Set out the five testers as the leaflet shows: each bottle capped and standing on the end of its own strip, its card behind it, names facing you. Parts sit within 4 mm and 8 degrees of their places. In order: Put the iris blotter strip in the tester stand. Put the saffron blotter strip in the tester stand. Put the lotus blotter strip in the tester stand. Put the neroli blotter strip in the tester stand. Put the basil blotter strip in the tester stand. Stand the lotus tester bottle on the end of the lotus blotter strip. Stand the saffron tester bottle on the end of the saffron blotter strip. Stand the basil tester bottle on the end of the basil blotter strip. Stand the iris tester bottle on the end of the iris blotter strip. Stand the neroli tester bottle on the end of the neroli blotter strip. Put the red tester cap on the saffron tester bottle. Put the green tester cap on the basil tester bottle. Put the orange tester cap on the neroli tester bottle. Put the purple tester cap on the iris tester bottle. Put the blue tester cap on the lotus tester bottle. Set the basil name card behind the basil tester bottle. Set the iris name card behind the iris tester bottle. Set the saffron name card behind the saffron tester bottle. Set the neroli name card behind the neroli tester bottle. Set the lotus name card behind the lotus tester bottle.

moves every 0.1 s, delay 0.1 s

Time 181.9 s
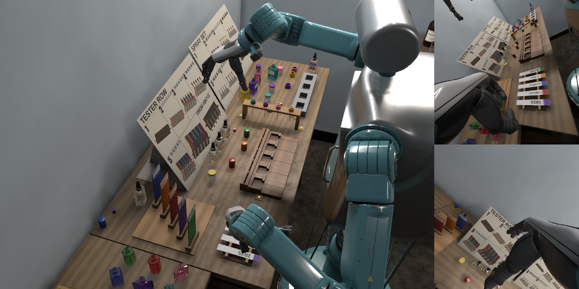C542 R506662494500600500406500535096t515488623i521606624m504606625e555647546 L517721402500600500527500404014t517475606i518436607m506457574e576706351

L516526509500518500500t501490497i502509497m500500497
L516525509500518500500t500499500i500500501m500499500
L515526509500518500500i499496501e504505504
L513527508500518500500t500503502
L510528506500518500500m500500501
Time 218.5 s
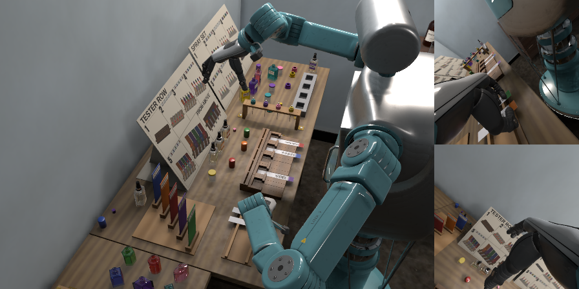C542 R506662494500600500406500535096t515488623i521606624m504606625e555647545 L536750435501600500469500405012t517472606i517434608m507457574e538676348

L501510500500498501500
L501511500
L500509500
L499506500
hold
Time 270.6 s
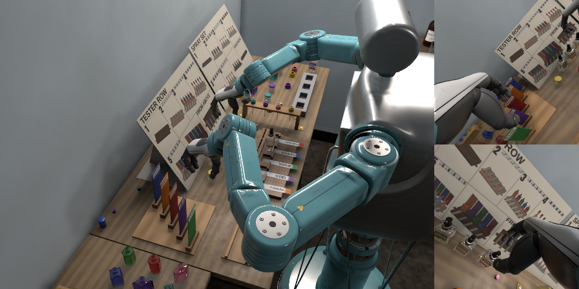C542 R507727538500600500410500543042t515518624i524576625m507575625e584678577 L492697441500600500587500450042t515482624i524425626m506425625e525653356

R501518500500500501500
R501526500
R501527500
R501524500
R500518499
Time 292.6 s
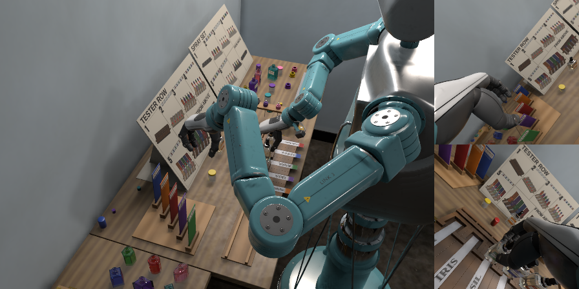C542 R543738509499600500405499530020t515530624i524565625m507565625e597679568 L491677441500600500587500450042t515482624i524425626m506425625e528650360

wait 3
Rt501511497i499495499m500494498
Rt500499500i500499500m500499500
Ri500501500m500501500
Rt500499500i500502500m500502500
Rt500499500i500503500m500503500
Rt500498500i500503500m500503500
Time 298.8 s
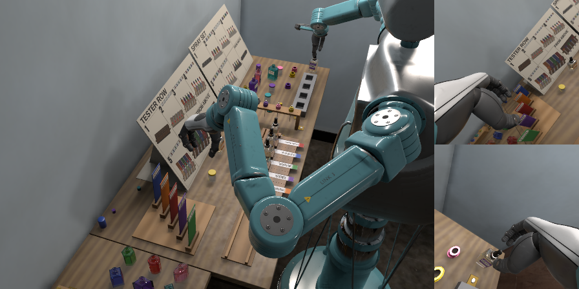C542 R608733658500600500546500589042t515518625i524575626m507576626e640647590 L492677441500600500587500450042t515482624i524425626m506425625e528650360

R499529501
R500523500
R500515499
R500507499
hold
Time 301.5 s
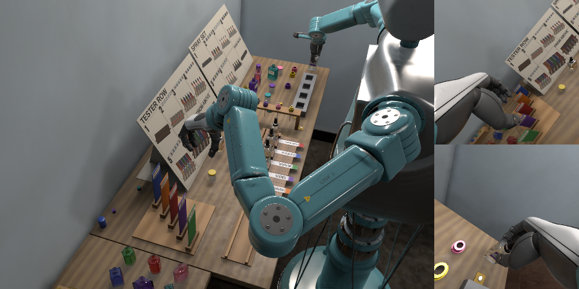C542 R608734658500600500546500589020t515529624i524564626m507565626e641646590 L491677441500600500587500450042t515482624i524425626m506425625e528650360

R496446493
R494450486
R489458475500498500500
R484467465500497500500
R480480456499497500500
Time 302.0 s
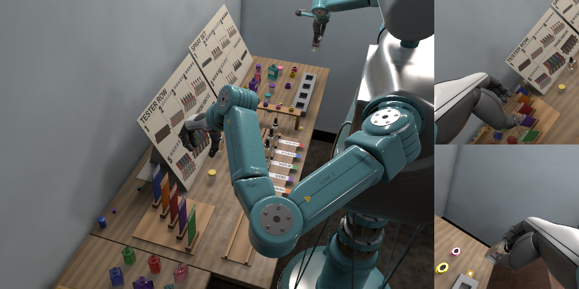C542 R605710652500600501545499589020t515529624i524564626m507565626e650636589 L492677441500600500587500450042t515482624i524425626m506425625e528650360

R478491451499497500500
R478497449499496500500
R478500449499496500500
R477501450499497500500
R476501449499497500500
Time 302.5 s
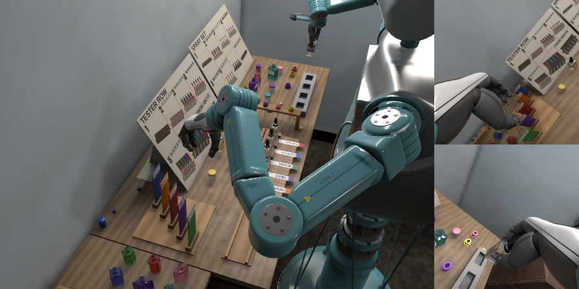C542 R595704627500600501539499592020t515529624i524564626m507565626e653633588 L492677441500600500587500450042t515482624i524425626m506425625e528650360

R477500448499496500500
R478499447499495500500
R478498447499491500500
R477498448499487499500
R478500449499485499500e474514503
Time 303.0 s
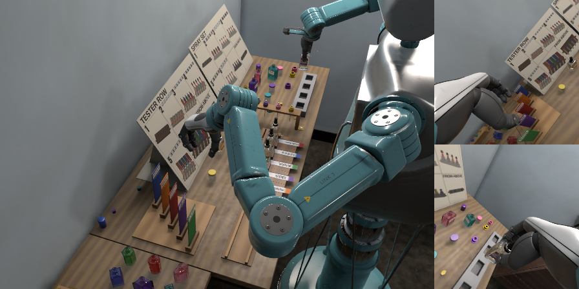C542 R582703597500600501527499596020t515529624i524564626m507565626e643641590 L492677441500600500587500450042t515482624i524425626m506425625e528650360

R478501450499485500500
R479500450500485500500
R479500449500485500500
R478500448499485500500t503521493e457514497
R477500449499485500500e449500496
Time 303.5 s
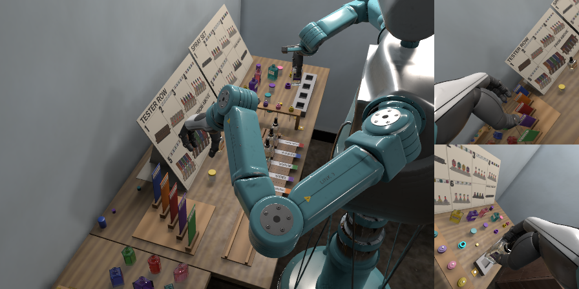C542 R571703570500600501500499600020t515529624i524564626m507565626e624650590 L492677441500600500587500450042t515482624i524425626m506425625e528650360

R477500450500484500500e443491493
R478501450500484500500e442491488
R479500450499483500500e445493482
R479499450499482499500e448494479
R478499451499482500500e449488474
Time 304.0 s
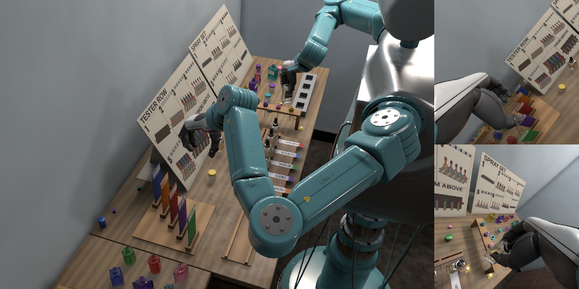C542 R559704543500600501470499595020t516529624i524564626m507565626e594646582 L491677441500600500587500450042t515482624i524425626m506425625e528650360

R477499451499482500500e449479469
R477500450500481500500e450472465
R478501450500481500500e455473461
R479502452499481500500e465483462
R479503454499481500500e474495468
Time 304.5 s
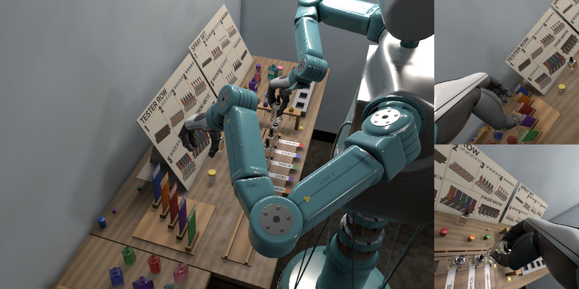C542 R548704516500600501440499580020t516529624i524564626m507564626e570635563 L491677441500600500587500450042t515482624i524425626m506425625e528650360

R481509459499481500500e480502471
R484517464499481500500
R487525471500481500500
R489531478500481501500e496522490
R493539486499481501500e501524497
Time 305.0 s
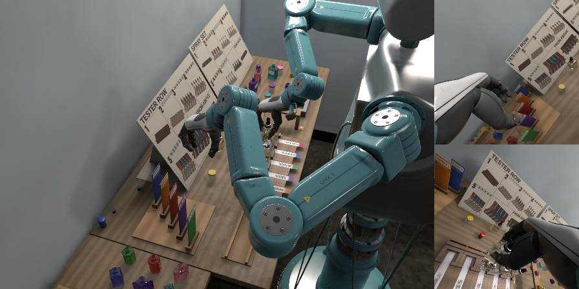C542 R540711498500600501418500557020t516529624i524564626m507564626e563638552 L491677441500600500587500450042t515482624i524425626m506425625e528650360

R497544493499482500500e506529503
R499541497499486500500e510531506
R500534500499491500500
R501519501
R501507501500499501500
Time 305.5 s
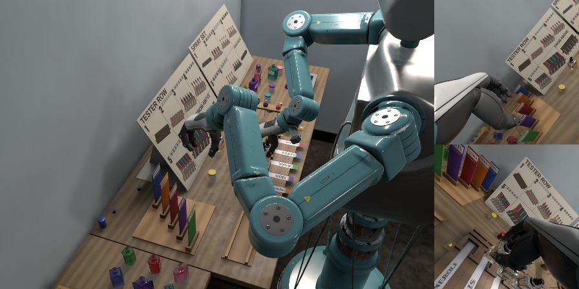C542 R538732494500600500405500531020t516529624i524564626m507564626e565652552 L492677441500600500587500450042t515482624i524425626m506425625e528650360

R500501501
hold
hold
hold
hold
R501506501
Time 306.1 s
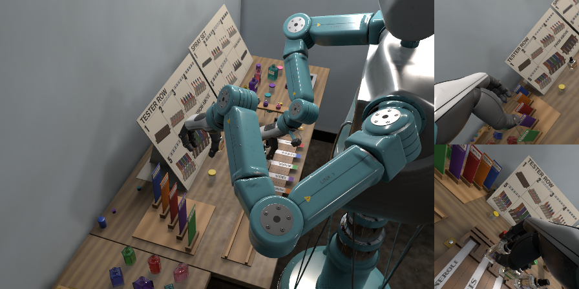C542 R538733494499600500405499531020t516529624i524565626m507564626e566653552 L492677441500600500587500450042t515482624i524425626m506425625e528650360

R502512501500500501500
R502514501
R501512500
R500507500
hold
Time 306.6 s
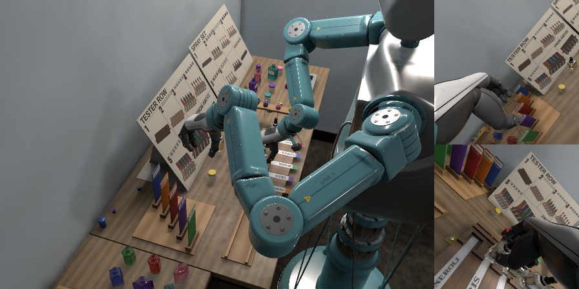C542 R538739494498600500405498531020t516529624i524565626m507564626e567657551 L492677441500600500587500450042t515482624i524425626m506425625e528650360

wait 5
R500500500t501511497i499494498m499494498
Rt499500500i500499500m500499500
Rt500499500i500501500m500501500
Rt500499500i500502500m500502500
Rt500499500i500502500m500502500
Rt500498500i500503500m500503500
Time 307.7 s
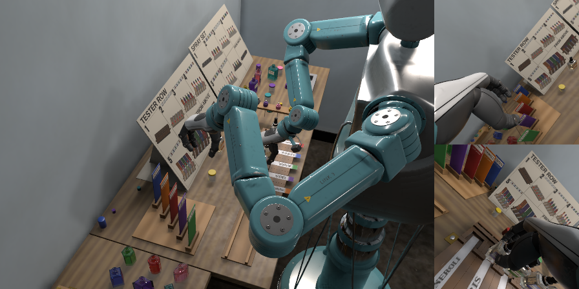C542 R538739494498600500405498531025t515527625i524567626m507567626e567657551 L492677441500600500587500450042t515482624i524425626m506425625e528650360

Rt500492500i500508500m500508500
Rt500492500i500508500m500508500
hold
Ri499502500
Rm499501500
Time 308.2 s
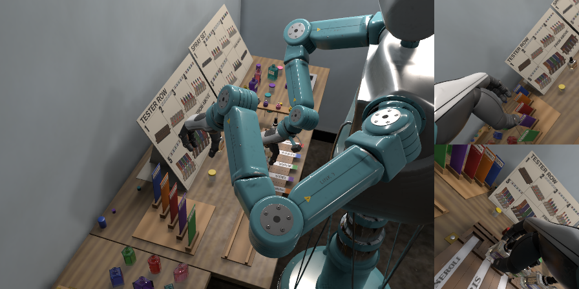C542 R538739494498600500405498531042t515518625i524575626m507576626e567657551 L492677441500600500587500450042t515482624i524425626m506425625e528650360

hold
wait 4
R500492500
R500477500e496484503
R500465500e496477506
R499460500e497475507
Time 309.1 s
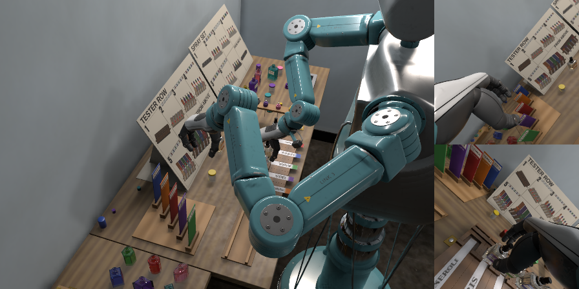C542 R538730494498600500405498531042t515518625i524575626m506576626e566652553 L491677441500600500587500450042t515482624i524425626m506425625e528650360

R492462506500501500500e500474510
R479468517500502499500e504473514
R467478526500503499500e508476517
R459489531e509483515
R456497534500502500500e508492511
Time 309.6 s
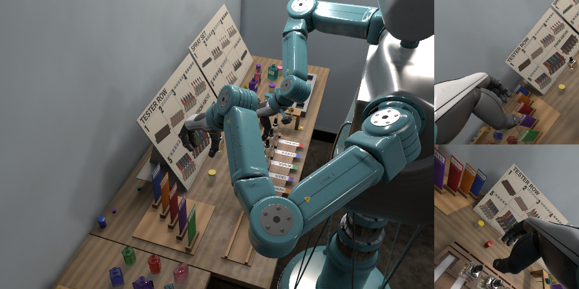C542 R528717502499600500406499534042t515518625i524575626m506576626e567641559 L492677441500600500587500450042t515482624i524425626m506425625e528650360

R455501534500503500500e505495507
R456504533500503500500
R458509532500503500500
R467517526
R482526515500502501500
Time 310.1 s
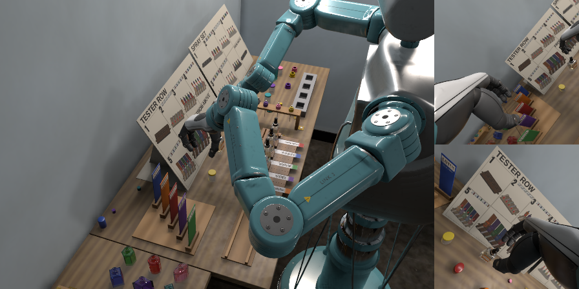C542 R504720520500600500408500539042t515518625i524575626m506576626e569640562 L491677441500600500587500450042t515482624i524425626m506425625e528650360

R494526505e497514493
R499514501e497506495
R499504500500500500500e499501499
hold
hold
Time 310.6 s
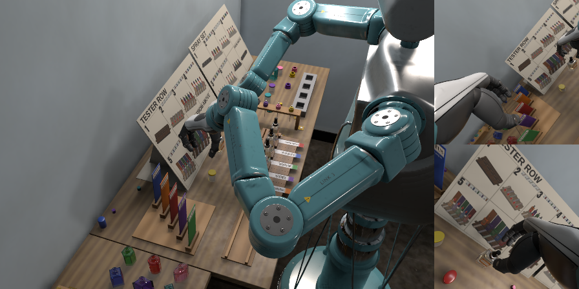C542 R502727522500600500408500540042t515518625i524575626m506576626e568644560 L492678441500600500587500450042t515482624i524425626m506425625e528650360

hold
hold
hold
R500512500
R499524500
R499529499
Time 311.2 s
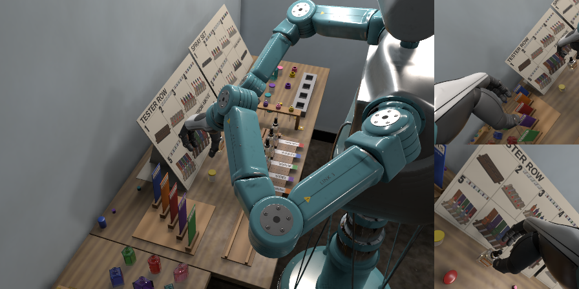C542 R502732522500600500408500540042t515518625i524575626m506576626e568647559 L492677441500600500587500450042t515482624i524425626m506425625e528650360

R500527500
R501521500
R500515500
R500508500e499503496
hold
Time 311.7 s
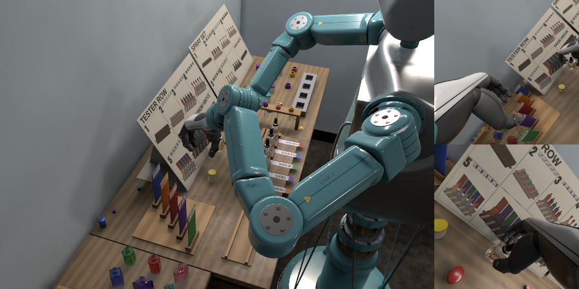C542 R501742522500600500408500540042t515518625i524575626m506576626e568654556 L492677441500600500587500450042t515482624i524425626m506425625e528650360

hold
hold
Rt500504500i500496500m500496500
Rt500506500i500494500m500493500
Ri500494500m500493500
Rt500505500i500493500m500493499
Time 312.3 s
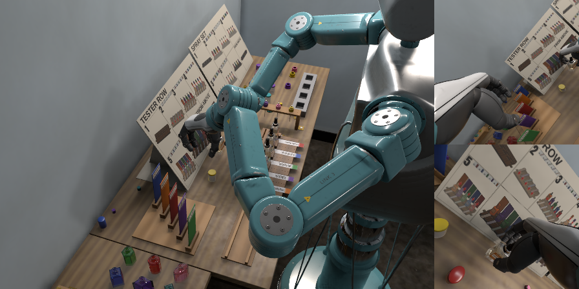C542 R502742522500600500408500540034t515522625i524571626m506571626e568654555 L492677441500600500587500450042t515482624i524425626m506425625e528650360

Rt500505500i500493500m500493499
Rt500505500i500493500m500494500
Rt500505500i500493500m500495500
Rt500505499i500497499m500498499
Rt501513496i499494497m500495497
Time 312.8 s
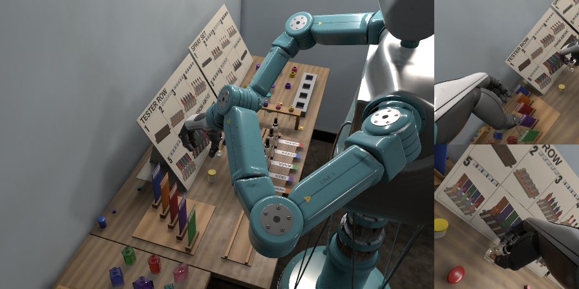C542 R501742522500600500408500540023t515526625i524563627m506564626e568654555 L492677441500600500587500450042t515482624i524425626m506425625e528650360

Rt502521493i498491496m500492496
Rt502522493i498490497m499491496
Ri499488497m499490496
hold
hold
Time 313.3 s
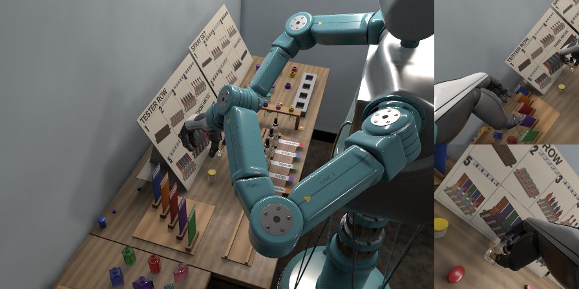C542 R502742522500600500408500540020t516528624i524563626m506564625e568654555 L492677441500600500587500450042t515482624i524425626m506425625e528650360

hold
R500483498
R501468493500499500500
R504465478500498500500e494479500
R508473463500497500500e489484489
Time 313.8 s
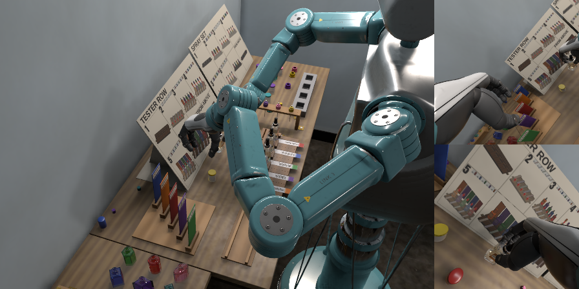C542 R502733520500600500408499539020t515528624i525563626m506564625e567648557 L492677441500600500587500450042t515482624i524425626m506425625e528650360

R512482454500497499500e487492482
R517488452500497499500e488498480
R525491455e490500481
R532492459500498500500e492500484
R537493463e493502485
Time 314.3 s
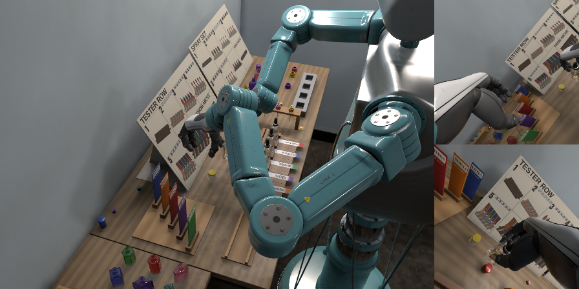C542 R510726498500600500406500535020t515528624i525563626m506564625e563646549 L491677441500600500587500450042t515482624i524425626m506425625e528650360

R539496467501498499500e494505485
R539503470500498499500e495510483
R536512473500498499500e496515482
R524522484500498499500e501523487
R510526494e507528496
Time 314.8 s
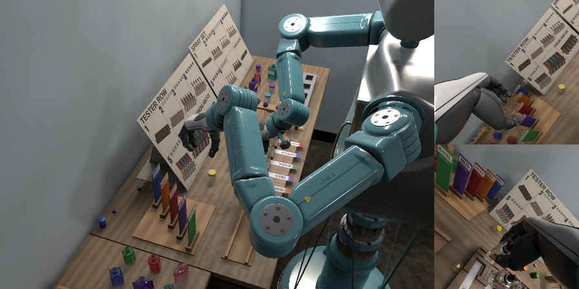C542 R530726481500600501405500532020t515528624i525563626m506564625e560650541 L492677441500600500587500450042t515482624i524425626m506425625e528650360

R502518500e507520501
hold
hold
R500499499
hold
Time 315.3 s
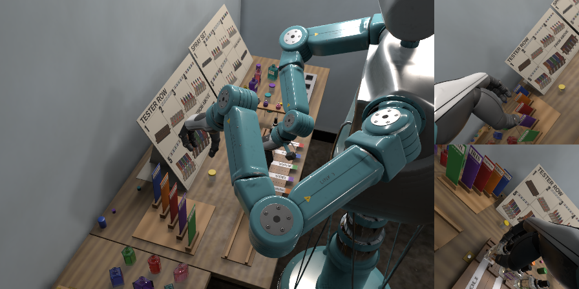C542 R533733480501600501405501531020t515528624i525563626m506564625e562658540 L491677441500600500587500450042t515482624i524425626m506425625e528650360

hold
hold
R501505500500501500500t503521493i497488496
R501509500499502501500
R501511500
R500509500e505512501
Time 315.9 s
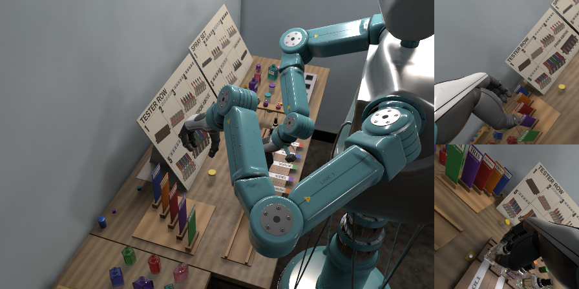C542 R533736479500600500405500532020t516528624i523563626m506563625e562659539 L491677441500600500587500450042t515482624i524425626m506425625e528650360

R500506500e505512502
Re505509502
hold
hold
hold
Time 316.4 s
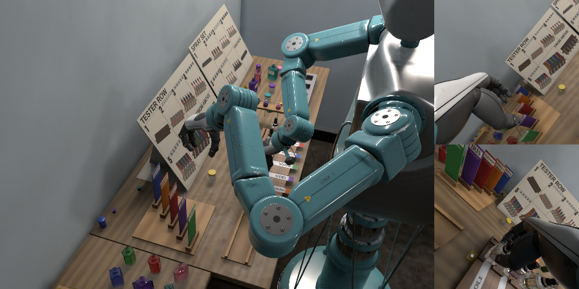C542 R533738480500600500405500532020t516528624i523563626m506563625e564664540 L492677441500600500587500450042t515482624i524425626m506425625e528650360

hold
hold
R500500500t501511497i499494498m500495498
Rt500501500i500499500m500499500
Rt500499500i500501500m500501500
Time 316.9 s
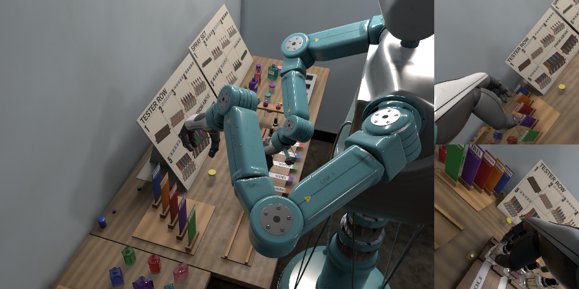C542 R533738480500600500405500532022t516527624i523564626m506564625e564664540 L492677441500600500587500450042t515482624i524425626m506425625e528650360

Rt500499500i500502500m500502500
Rt500499500i500502500m500502500
Rt500498500i500503500m500503500
Rt500492500i500509500m500508500
Rt500492500i500509500m500509500
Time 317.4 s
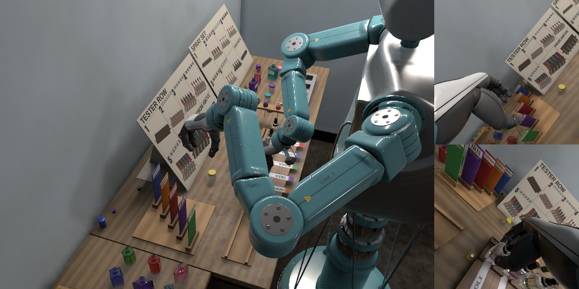C542 R533738480500600500405500532030t516523625i523569626m506569625e564664540 L492677441500600500587500450042t515482624i524425626m506425625e528650360

Rt500495500i500507499
hold
hold
hold
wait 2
R500493500
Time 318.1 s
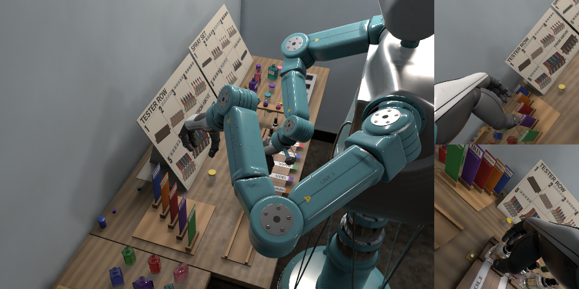C542 R533738480500600500405500532042t515518625i523576625m506575625e564664540 L492677441500600500587500450042t515482624i524425626m506425625e528650360

R500480500
R499470500
R500467500
R497469505500498500500e496479510
R490472513500494500500
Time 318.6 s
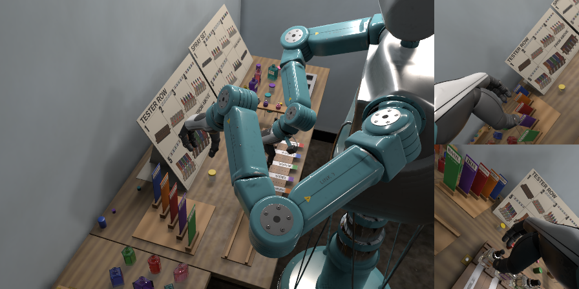C542 R533725480500600499405500532042t515518625i523576625m506575625e563659542 L492677441500600500587500450042t515482624i524425626m506425625e528650360

R482486523500492500500
R476505531500493500500
R473520534500493500500
R473525534500493500500e512500519
R476529532500494500500e510503513
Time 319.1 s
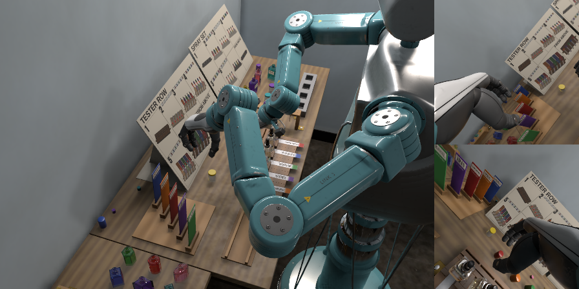C542 R522725494500600500402500519042t515518625i523576625m506575625e567652554 L492677441500600500587500450042t515482624i524425626m506425625e528650360

R478534528500494501500e508509508
R484536520500494501500
R491533511500495501500
R497523503500497500500
hold
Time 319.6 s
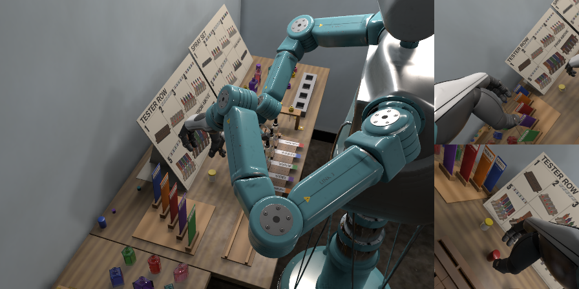C542 R513743504500600500400500509042t515518625i523576625m506575625e571658557 L491677441500600500587500450042t515482624i524425626m506425625e528650360

hold
hold
hold
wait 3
R501508501t500502500m500499500
R501515501500500501500t500507499i500498500m500497499
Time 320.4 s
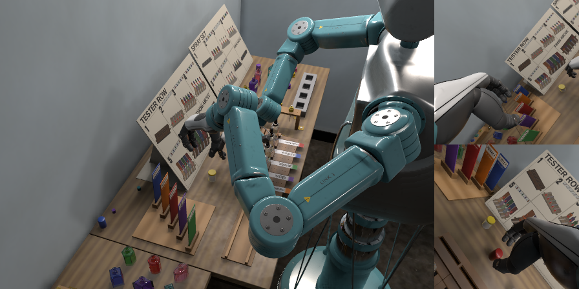C542 R513744504500600500400500509042t515518625i523576625m506575625e571659557 L492677441500600500587500450042t515482624i524425626m506425625e528650360

R501516501t500503500m500497500
R500512501t500504499m500498499
R500506500t500510498i500495499m500495499
Rt499500500i501500500m500499500
R500500500t500496501i500499501m500501501
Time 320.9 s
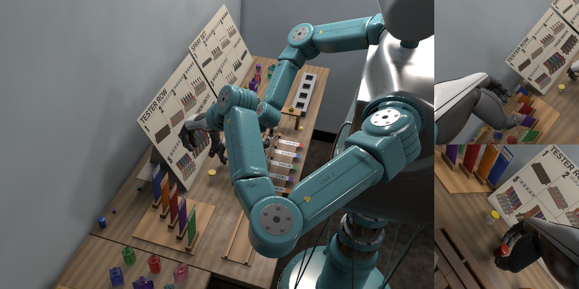C542 R513750505499600500400499509028t515528623i524572625m506570624e572663555 L492677441500600500587500450042t515482624i524425626m506425625e528650360

Ri500501501
hold
Rt500499500
Rt500506500i500494500m500495500
Rt500506500
Ri500494500m500495500
